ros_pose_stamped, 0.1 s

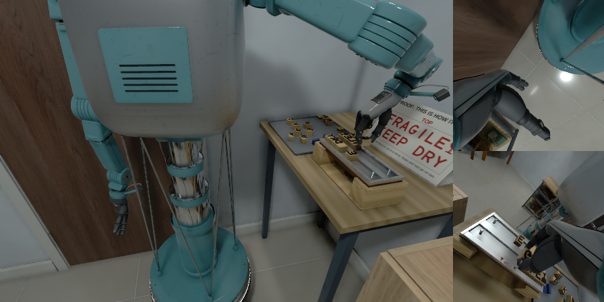R -18 -549 930, 1 0 -100, -26 97 0, 13, tips 16 27 124, 15 65 125, 7 45 63. L -74 279 542, -82 -3 -57, -54 -29 79, 96, tips 15 12 123, 21 -106 124, 4 -106 125. Base. Camera -648 -204 1268, 85 8 -52, 8 -100 -3
right_pose: {position: {x: -0.0179, y: -0.5489, z: 0.9295}, orientation: {x: -0.132, y: 0.991, z: 0.002, w: 0.003}}
right_gripper: {position: 0.0126}
right_thumb: {thumb_x: 0.0158, thumb_y: 0.0273, thumb_z: 0.1242}
right_index: {index_x: 0.0154, index_y: 0.0647, index_z: 0.1254}
right_middle: {middle_x: 0.0069, middle_y: 0.0450, middle_z: 0.0625}
left_pose: {position: {x: -0.0737, y: 0.2785, z: 0.5418}, orientation: {x: 0.716, y: -0.522, z: -0.364, w: 0.285}}
left_gripper: {position: 0.0960}
left_thumb: {thumb_x: 0.0152, thumb_y: 0.0120, thumb_z: 0.1231}
left_index: {index_x: 0.0212, index_y: -0.1057, index_z: 0.1242}
left_middle: {middle_x: 0.0041, middle_y: -0.1062, middle_z: 0.1253}
base: {forward: 0.0000, left: 0.0000, turn_left: 0.000}

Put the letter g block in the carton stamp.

right_pose: {position: {x: -0.0148, y: -0.5486, z: 0.9175}, orientation: {x: -0.132, y: 0.991, z: -0.003, w: 0.002}}
right_gripper: {position: 0.0000}
right_thumb: {thumb_x: 0.0172, thumb_y: 0.0412, thumb_z: 0.1203}
right_index: {index_x: 0.0170, index_y: 0.0518, index_z: 0.1215}
right_middle: {middle_x: 0.0069, middle_y: 0.0450, middle_z: 0.0624}
left_pose: {position: {x: -0.0737, y: 0.2786, z: 0.5418}, orientation: {x: 0.716, y: -0.522, z: -0.364, w: 0.285}}
